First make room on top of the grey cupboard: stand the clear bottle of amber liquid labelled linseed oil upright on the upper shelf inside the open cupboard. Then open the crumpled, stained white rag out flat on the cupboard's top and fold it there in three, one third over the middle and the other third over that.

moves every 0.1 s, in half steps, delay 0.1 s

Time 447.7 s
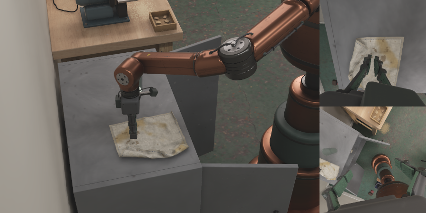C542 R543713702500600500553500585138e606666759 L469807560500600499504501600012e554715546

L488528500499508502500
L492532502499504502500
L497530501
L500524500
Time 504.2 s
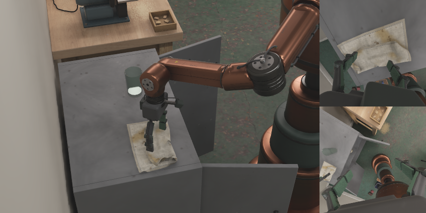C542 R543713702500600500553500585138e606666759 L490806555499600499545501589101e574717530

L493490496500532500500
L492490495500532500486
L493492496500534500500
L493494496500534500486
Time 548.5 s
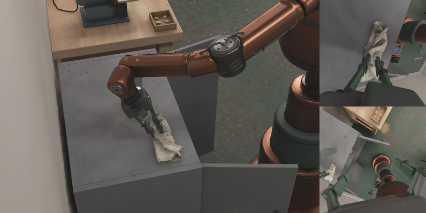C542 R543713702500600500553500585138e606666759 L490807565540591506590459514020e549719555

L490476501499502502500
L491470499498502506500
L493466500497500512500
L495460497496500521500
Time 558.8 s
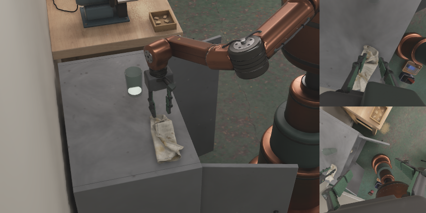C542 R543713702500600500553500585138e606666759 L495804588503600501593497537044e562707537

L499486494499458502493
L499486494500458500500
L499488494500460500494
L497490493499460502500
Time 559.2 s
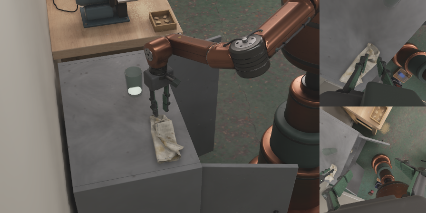C542 R543713702500600500553500585138e606666759 L495801587502600501580498560030e562706536

L498492492497458501493
L500494493497458501500
L500496493499458502494
L500498493500458500500
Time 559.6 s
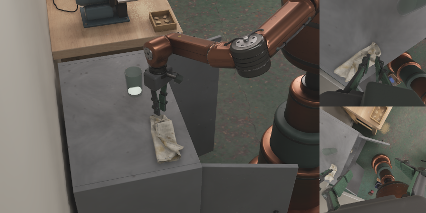C542 R543713702500600500553500585138e606666759 L494800586501600500562499578017e563705536

L500498493500458500500
L501498491500460500500
L501498491500460500500
L502498489502460501500
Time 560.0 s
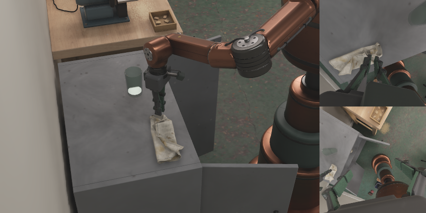C542 R543713702500600500553500585138e606666759 L494800584501600500540500591012e564705535

L503498488502458501500
L504500486500458500500
L504500486500458500500
L504500486500458500500
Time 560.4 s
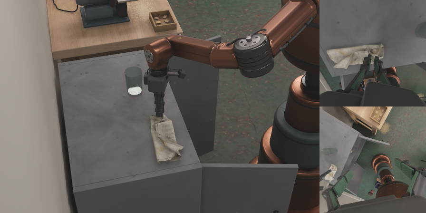C542 R543713702500600500553500585138e606666759 L494800582500600501513499599012e565704534

L507500485500458500500
L507500485500462500500
L506500487500468500500
L505502489500474500500
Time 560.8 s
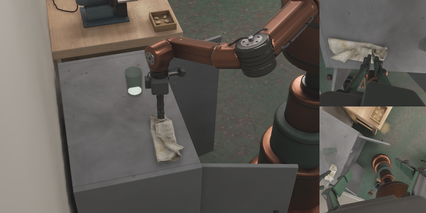C542 R543713702500600500553500585138e606666759 L495800579500600501491499600012e566703533

L503500492500480500500
hold
hold
hold
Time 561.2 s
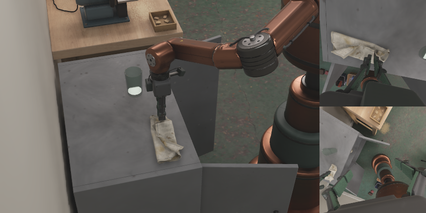C542 R543713702500600500553500585138e606666759 L495800578500600501480499598012e567702532

L500500496
L501500491502502501500
L499500483
L499500478504504500500
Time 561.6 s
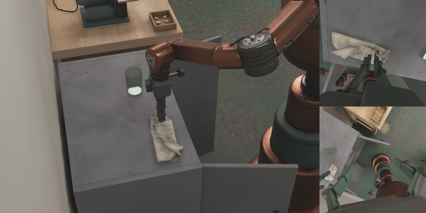C542 R543713702500600500553500585138e606666759 L495800576500600502481498598012e567701532

L498502473504504500500
L499504468504506500500
L498508466504506500500
L498510466503508502500
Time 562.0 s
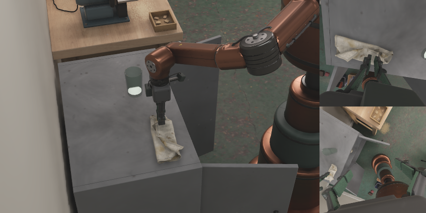C542 R543713702500600500553500585138e606666759 L495801570500600505484495599012e569699530

L500514469504508500500
L500520474503508502500
L499526483504508500500
L501532491
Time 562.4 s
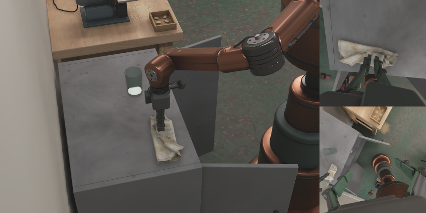C542 R543713702500600500553500585138e606666759 L495805566499600508489492599012e570700530

L501530498
L502528501
L502522501
L503516499
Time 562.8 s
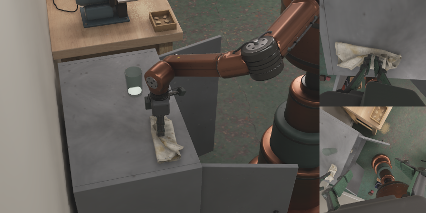C542 R543713702500600500553500585138e606666759 L495810566500600508490492599012e570705530

hold
hold
L500500500
hold
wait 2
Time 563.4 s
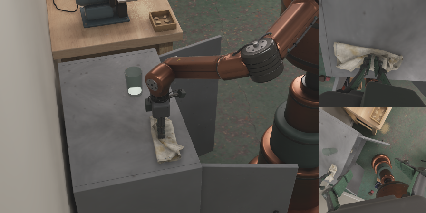C542 R543713702500600500553500585138e606666759 L495811566500600508490492599012e570706530

L502500501501500503500
L502502501
L503504502
L501506503
L501506503500502500500
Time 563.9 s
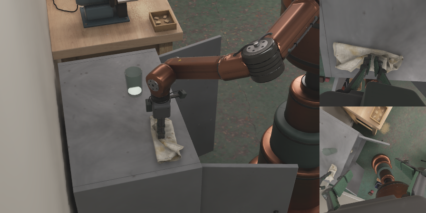C542 R543713702500600500553500585138e606666759 L495812566498600508490492599012e571706530

L500506500
L502506501
L502506501
L501506506497500501500
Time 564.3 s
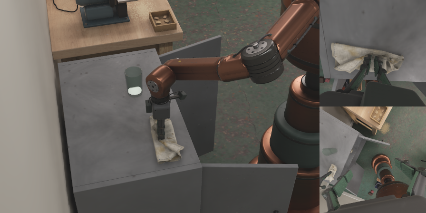C542 R543713702500600500553500585138e606666759 L495813566499600508491492599012e570707530

L501506510496500500508
L501506513496500500500
L500508514496500500514
L501508513
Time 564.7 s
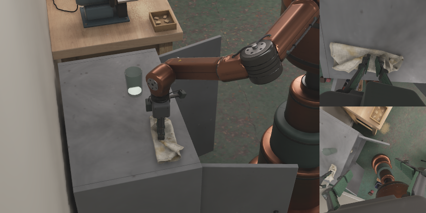C542 R543713702500600500553500585138e606666759 L494813568498600505491494599024e569708531

L501506513498500499512
L501506513
L501506513498500499511
L501506513
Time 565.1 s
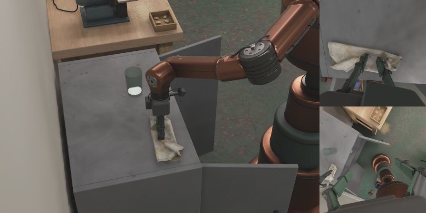C542 R543713702500600500553500585138e606666759 L494813570499600504491496599041e569709532

L501506513500500500510
L501506513
L501506513500500500509
L501506513
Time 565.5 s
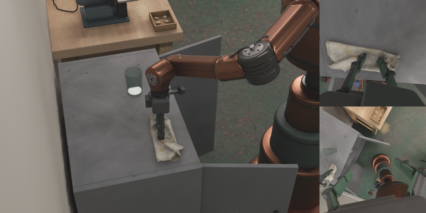C542 R543713702500600500553500585138e606666759 L494813572498600503491497600056e568710532

L501506513501500498507
L501506513
L500506512501498498507
L500506512
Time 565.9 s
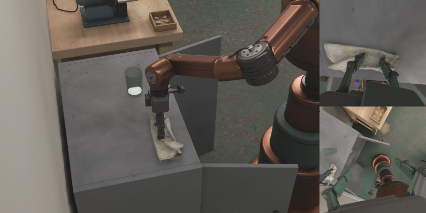C542 R543713702500600500553500585138e606666759 L494814574499600503490497599072e567711533

L500504512500500500506
L502506511
L501506510500500500505
L501506510
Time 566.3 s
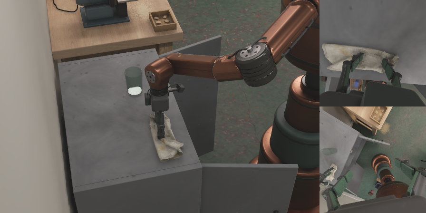C542 R543713702500600500553500585138e606666759 L494814575499600503490497600086e567712534

L501504510500500500505
L501506510
L501506510500500500505
L501506510
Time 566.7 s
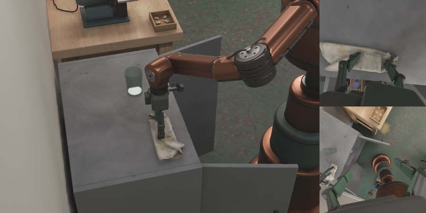C542 R543713702500600500553500585138e606666759 L494815577499600502490498600098e566713535

L500506507500500500505
L502506508
L500504507500500500504
L499506509
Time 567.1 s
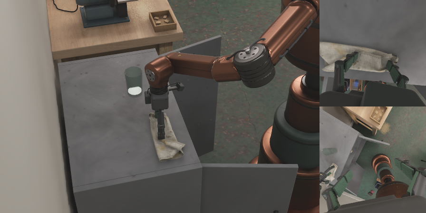C542 R543713702500600500553500585138e606666759 L494815578499600502490498600109e566714535

L499504509502500501504
L499506509
L500504507502500501504
L500506507
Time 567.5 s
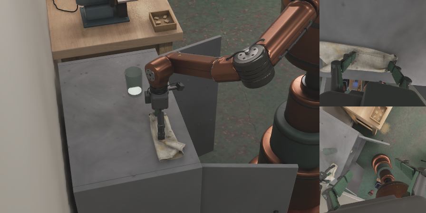C542 R543713702500600500553500585138e606666759 L493816579499600502490498600118e566715536

L500504507500500500504
L500504507
L500504507500500500504
L500504507
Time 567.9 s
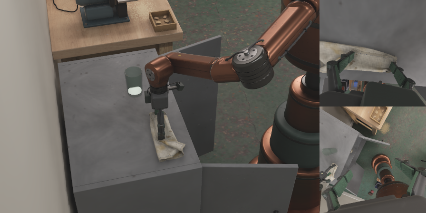C542 R543713702500600500553500585138e606666759 L493817580499600502490498600128e565716536

L501504506500500500503
hold
L501502503
L500502500
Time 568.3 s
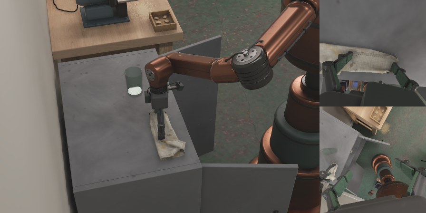C542 R543713702500600500553500585138e606666759 L493817581499600502490498600131e565717537

L500504500
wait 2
L502496501
L500490500
L500480500
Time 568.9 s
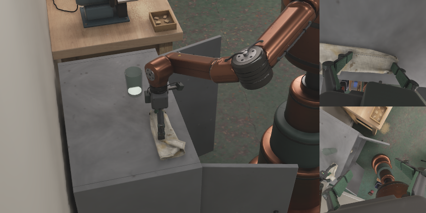C542 R543713702500600500553500585138e606666759 L493817581499600502490498600131e565717537

L500472500500500500490
L502462501500500500490
L501458503500500500490
L503460499500504500480
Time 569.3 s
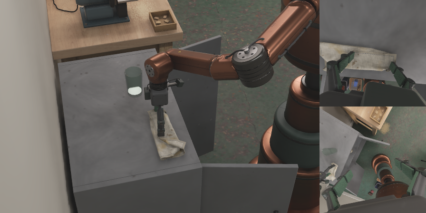C542 R543713702500600500553500585138e606666759 L493811581499600502490498600121e565713535

L505466496498510499467
L512470489497514498500
L516472482496516500468
L521474475496516500500
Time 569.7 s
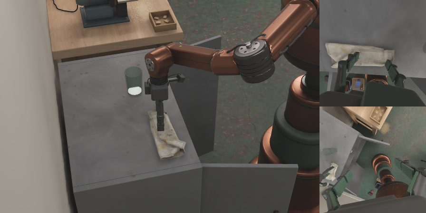C542 R543713702500600500553500585138e606666759 L495805579499600500499500600081e566708534

L523476472496516500471
L524480473496516500500
L523486474496516500475
L522492476496516500500
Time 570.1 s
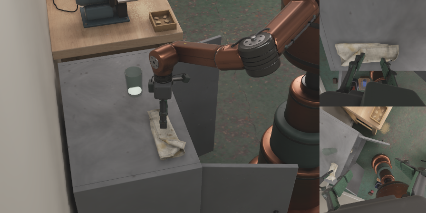C542 R543713702500600500553500585138e606666759 L499802575499600498507502600050e568700531

L520496480497516498478
L520500480497516501500
L520504480497516501477
L521504478497516501500
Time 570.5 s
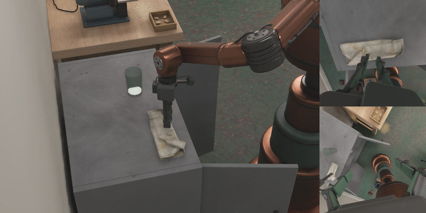C542 R543713702500600500553500585138e606666759 L502802571499600496517504598021e570695529

L523504479497516501486
L523506479497516501500
L521508482497516501500
L517510487497516501500
